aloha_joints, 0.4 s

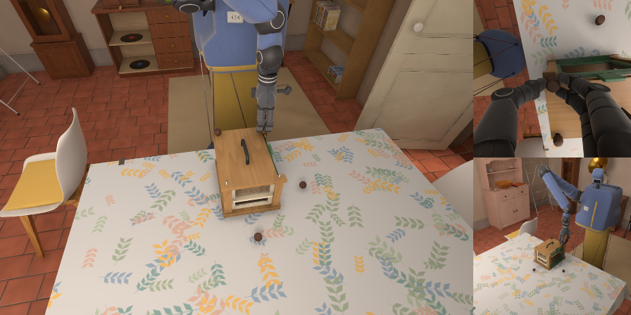R joints 128 14 -130 126 -46 13 -157, 595 -14 198, 0 -1 -100, 99 -14 0, 16, tips 0 -21 177, 15 17 178, -15 17 178. Torso joints 668. Base. Camera 1288 -224 785, -67 11 -73, 16 99 0
[2.237, 0.239, -2.276, 2.206, -0.810, 0.231, -2.747, 0.10, 0.000, -0.021, 0.177, 0.015, 0.017, 0.178, -0.015, 0.017, 0.178, 0.668, 0.000, 0.000, 0.000]

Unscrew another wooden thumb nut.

[2.239, 0.240, -2.278, 2.203, -0.807, 0.236, -2.794, 0.21, 0.000, -0.029, 0.176, 0.015, 0.027, 0.178, -0.015, 0.027, 0.177, 0.668, 0.000, 0.000, 0.000]
